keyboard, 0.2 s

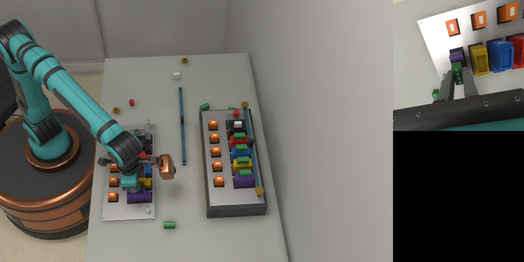R -208 1237 679, 0 100 0, -6 0 100, 17. Camera 1338, 0 81 59, 100 0 0

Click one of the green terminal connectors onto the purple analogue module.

> d1 f1 x17
